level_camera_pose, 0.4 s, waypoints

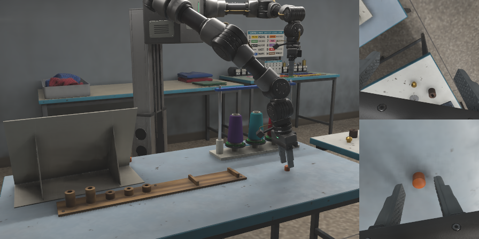R 396 450 1222, 18 98 4, -22 0 98, 44. L 571 162 1763, 0 100 0, 35 0 94, 110. Camera 485, 0 22 98, 100 2 0
R599613556518598504478500598044 L643540691500600500535500594110

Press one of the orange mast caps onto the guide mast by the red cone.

R599617555518598504478500598044 L643540691500600500534500594110
